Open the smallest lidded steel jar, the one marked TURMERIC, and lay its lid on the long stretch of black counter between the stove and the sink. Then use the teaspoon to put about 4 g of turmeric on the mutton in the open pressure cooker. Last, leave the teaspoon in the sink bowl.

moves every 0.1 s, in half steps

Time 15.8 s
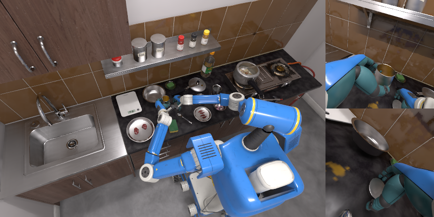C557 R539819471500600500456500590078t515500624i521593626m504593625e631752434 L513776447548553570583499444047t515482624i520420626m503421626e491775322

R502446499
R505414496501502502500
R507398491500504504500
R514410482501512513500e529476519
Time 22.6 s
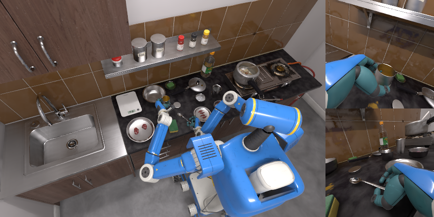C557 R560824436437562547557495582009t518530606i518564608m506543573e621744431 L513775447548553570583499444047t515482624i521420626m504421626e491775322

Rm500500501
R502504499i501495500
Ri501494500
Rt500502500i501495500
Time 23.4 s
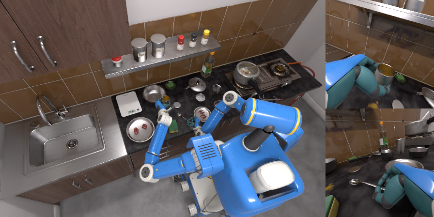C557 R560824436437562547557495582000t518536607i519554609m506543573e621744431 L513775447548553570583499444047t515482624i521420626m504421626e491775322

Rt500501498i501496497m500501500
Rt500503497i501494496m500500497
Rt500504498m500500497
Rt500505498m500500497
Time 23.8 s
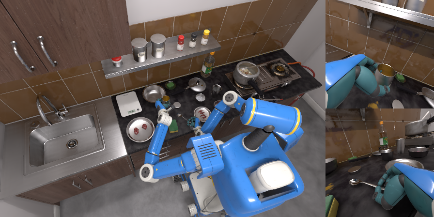C557 R560824436437562547557495582000t518535606i519553608m506544570e621744431 L513776447548553570583499444047t515482624i521420626m504421626e491775322

Rm500500497
Rm500500497
Rm500500497
hold
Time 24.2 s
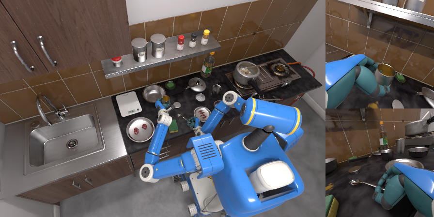C557 R560824436437562547557495582000t519535606i519553608m506544567e621744431 L513775447548553570583499444047t515482624i521420626m504421626e491775322

Rm500500497
hold
hold
R501498497i501494497m500501497
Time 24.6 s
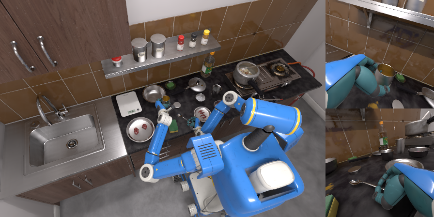C557 R560824436437562547557495582000t519535606i519553608m506544565e621744431 L513775447548553570583499444047t515482624i521420626m504421626e491775322

R501492497
R501484497
R502476499t499504498i501495497 L504496499501500502500
R504472499t500502499i501497498m500499501 L511494500497500510500
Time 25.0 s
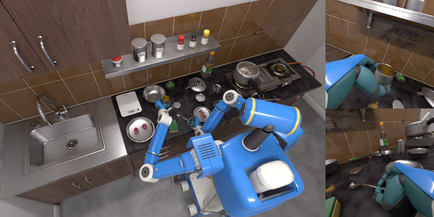C557 R560821436437562547556495582000t518535606i519553608m506545562e621742432 L513776447547554570583500444047t515482624i521420626m504421626e491775322

R504468500502498499500m500499503 L520492503496500519500
R507456508501492497500m500499504 L531490507493500526500
R513442517500484494500 L538490509491500533500
R519420527500476489500m500500502 L540488510488500537500
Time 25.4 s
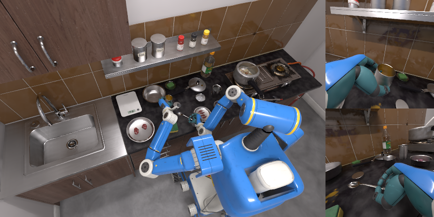C557 R561812438436564542550493586000t518535606i519553608m506544566e623734435 L519775449536565567581513443047t515482624i521420626m504421626e490775328

R523402536501468485500 L542488509489500538500
R524390540501464485500 L542488509488500537500
R526388539501462485500 L542488509488500537500e498488567
R526388539500462483500 L542488509489500538500e501488570
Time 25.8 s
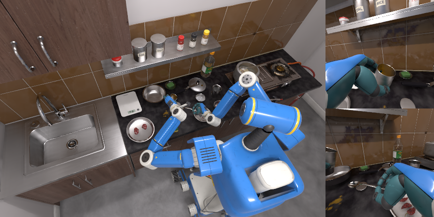C557 R566792445435571527527489596000t518535606i519553608m506544567e636708440 L526774451518577561576528442047t515482624i521420626m504421626e490774341

R527388541500462483500 L542488509491500538500e508490570
R527394543500462483500 L542490508490500536500e512492570
R528400545500462483500m500500501 L542490508488500537500e515490572
R529408549500462483500e619432469 L542492509488500537500e519490572
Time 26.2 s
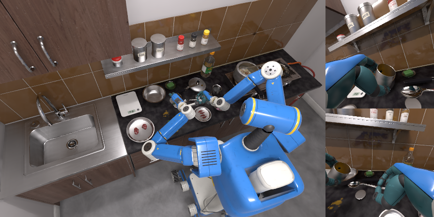C557 R571772454439579510499487599000t518535606i519553608m506544567e656683435 L533773452497583555567543439047t515482624i521420626m504421626e492772355

R531414552500464483500e623462474 L540490510488500537500
R534422555501464485500e608476474 L540492510490500536500
R533426554501464485500e578470468 L538492511490500534500
R527440541499470487500e547472471 L530494506493500526500
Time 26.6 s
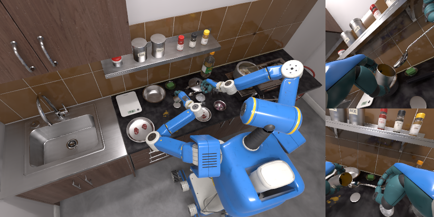C557 R577758464447585496475488596000t518535606i519553608m506544568e677676429 L539772455477584550555553436047t515482624i521420626m504421626e497769368

R517454528499480492500e523478476 L520494503494500517500
R508474514500488496500 L510496498497500510500
hold
hold
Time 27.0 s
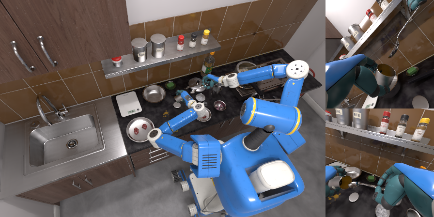C557 R579753467450586492467489594000t518535606i519553608m506544568e680673426 L541771455471583548552556435047t515482624i521420626m504421626e499768373

hold
hold
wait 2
R499498496 L499498498
hold
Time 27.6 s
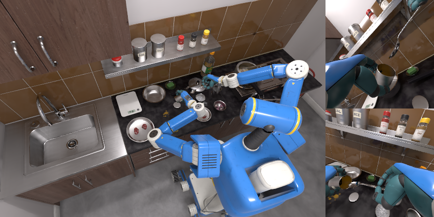C557 R579754467450586492467489594000t518535606i519553608m506544568e680673426 L541772455472583548552556435047t515482624i521420626m504421626e499768373

hold
L501498497
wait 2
R493502494507514495500 L505496496500506506500
R486508491513524489500 L506498493501508513500
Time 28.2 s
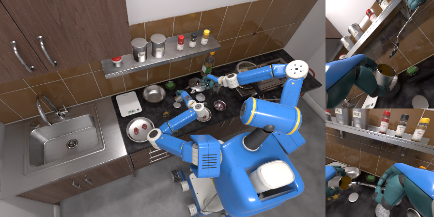C557 R578754467451587495470489595000t518535606i519553608m506544568e679673426 L541772455471583548551556435047t515482624i521420626m504421626e499768372

R468512484512520482500 L504498494501506515500
R457514484508508482500 L502498495500502511500
R450516483506502483500e411484498 L501496497498502507500
R451518485506500483500 L501496497498500507500
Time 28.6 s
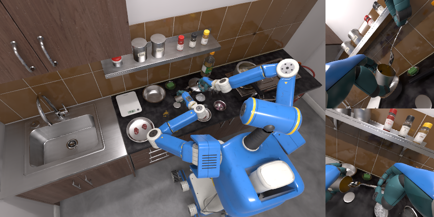C557 R571758464461592505477485596000t518535606i519553608m506544568e664670427 L541772454466580549544560433047t515482624i521420626m504421626e498767372

R458514486506500487500 L502496499498500507500
R465512488503500492500 L504498499498500505500
R472510487502500495500 L504496499498500505500
R472512489502500495500 L504496499498500505500
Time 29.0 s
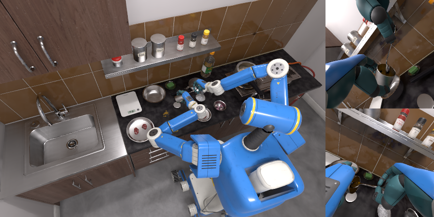C557 R564761463468594507476484596000t518535606i519553608m506544568e652670426 L541772454463579548542561432047t515482624i521420626m504421626e499767373

R472512487502500495500 L504496499500500504500
R470510488502500495500 L504498499500500504500
R470508488502500493500 L503498497500500504500
R472508489501500497500e461506494 L503496497498500507500
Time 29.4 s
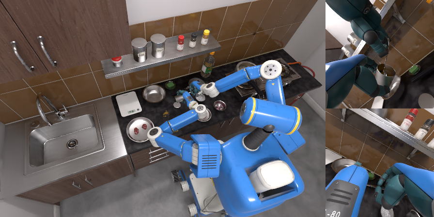C557 R557764461472596508475484596000t518535606i519553608m506544568e644671426 L542772454460579548540561432047t515482624i521420626m504421626e499766374

R487512494496500512500 L504498499495500519500
R506518500492500529500 L506498500491500531500
R519522505489500538500 L511500502487500539500e508476533
R521524505489500543500 L514500503488500541500
